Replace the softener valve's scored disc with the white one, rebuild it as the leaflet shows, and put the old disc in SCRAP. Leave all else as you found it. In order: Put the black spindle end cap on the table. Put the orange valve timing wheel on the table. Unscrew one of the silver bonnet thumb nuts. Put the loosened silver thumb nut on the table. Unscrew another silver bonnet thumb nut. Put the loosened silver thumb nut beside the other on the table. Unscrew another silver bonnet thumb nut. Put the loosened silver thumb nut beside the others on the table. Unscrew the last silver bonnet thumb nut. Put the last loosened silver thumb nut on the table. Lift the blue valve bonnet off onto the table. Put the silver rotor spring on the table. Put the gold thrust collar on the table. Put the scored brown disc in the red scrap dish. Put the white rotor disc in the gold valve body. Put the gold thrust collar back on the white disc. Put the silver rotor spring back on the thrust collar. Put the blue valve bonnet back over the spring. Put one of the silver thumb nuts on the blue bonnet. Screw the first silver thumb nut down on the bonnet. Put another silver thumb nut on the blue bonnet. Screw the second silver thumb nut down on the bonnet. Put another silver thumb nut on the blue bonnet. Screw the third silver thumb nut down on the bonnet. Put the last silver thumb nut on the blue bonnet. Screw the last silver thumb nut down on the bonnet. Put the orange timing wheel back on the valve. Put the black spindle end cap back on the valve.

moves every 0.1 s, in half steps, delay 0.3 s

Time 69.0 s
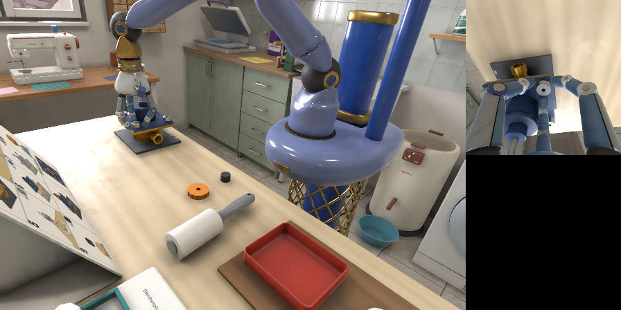C529 R434581442500600500400500498033t500476647i521512647m479512646e508484443

Rt500505500i495497500m503498500
Rt500505500i495497500m504498500
Rt500505500i495497500
Rt500500499i500500499m504498500
R500498500500472500500t500504498i494496497m504497498
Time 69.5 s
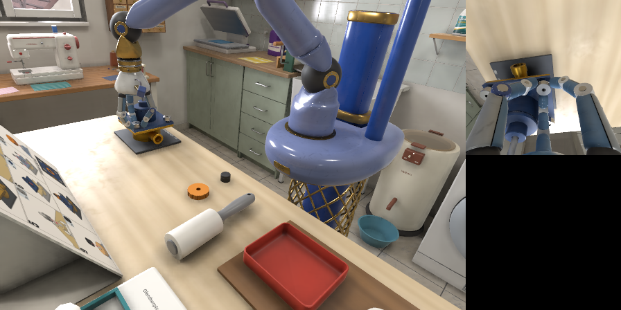C529 R434581442500600500400500497023t500481647i517510647m482511646e508484443

R500498500500430500500t500509495i488493493m510494494
R500498500500402500500t500514494i482489490m516491491
R500496500500392500500m516493491
R500496500500420500500
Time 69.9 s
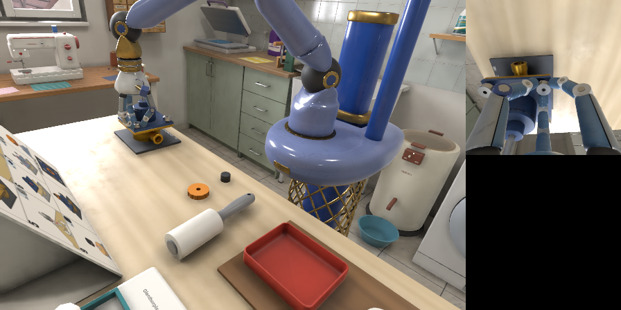C529 R434581442500600500404500474020t500483646i515510647m483508646e508483445

R498496499500464500500i485489491m517495492
hold
hold
hold
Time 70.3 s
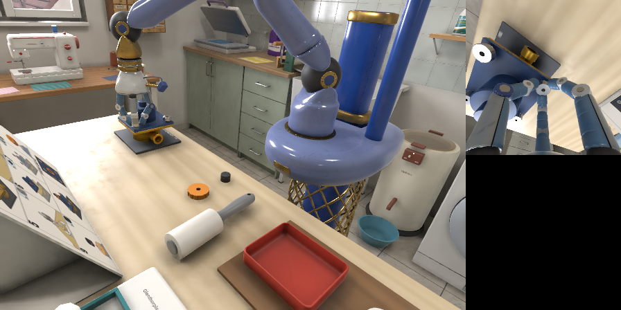C529 R435581442501600500433501426019t500483646i514509647m483508646e508483449

R500500500500500500500
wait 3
Rt500510495i487491493m514496494
Rt500504499i495497498m505499498
Rt500499500i501500500m499500500
Rt500499500i501500500m499501500
Rt500498500i501500500m499501500
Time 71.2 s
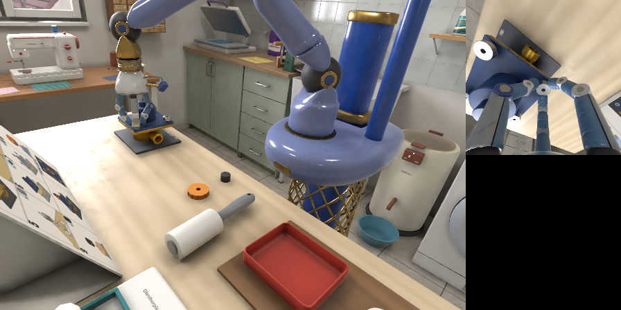C529 R435581442501600500433501426022t500482647i516509647m482508646e507483449

Rt500498500i502501500m499501500
Rt500495500i505503500m496503500
Ri504502499
Rm499502500
hold
R500498500500506500500
R500498500500542500500
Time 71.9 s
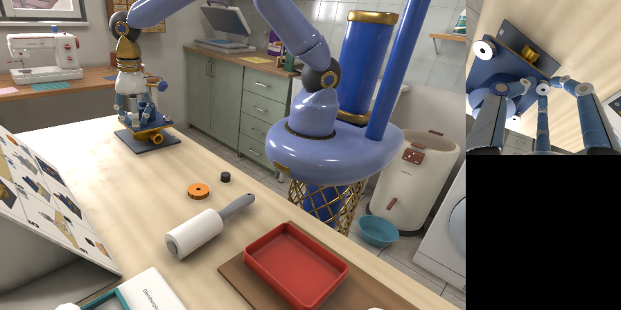C529 R434581442501600500433501426031t500477647i520512647m478511646e507483449

R500498500500584500500
R500500500500604500500
R500502500500604500500
R500502500500570500500
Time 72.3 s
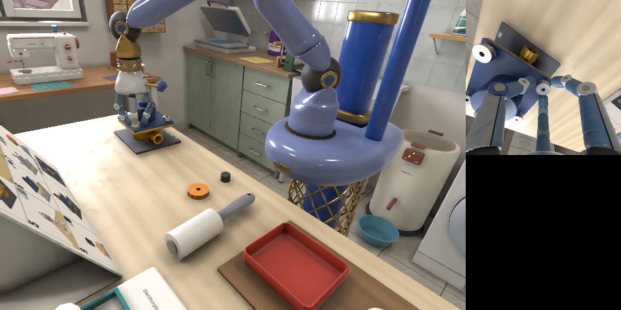C529 R434581442501600500418501442031t500476647i521512646m479512646e508483446

hold
hold
hold
R500498500500500500500t500506499i496498500m504498500
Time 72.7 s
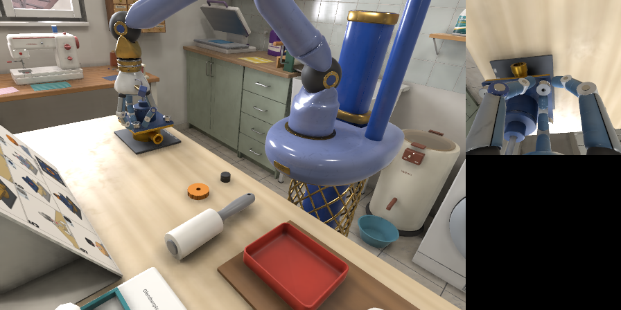C529 R434581442501600500400501499031t500476647i521512646m479512646e508484443

hold
Rt500505500m504498500
Rt500504500i496498500m504498500
Rt500499500i496498500m500501500
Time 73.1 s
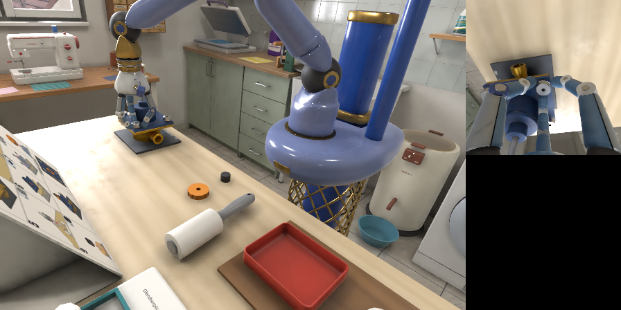C529 R434581442501600500400501499025t500480646i518510646m482510646e508484443

Ri496498500
R500500500500478500500t500505498i496498498m505497498
R500500500500436500500t500509497i492495496m510494496
R501498503500402500500
R499498502500390500500t500508497i492494495m511495495
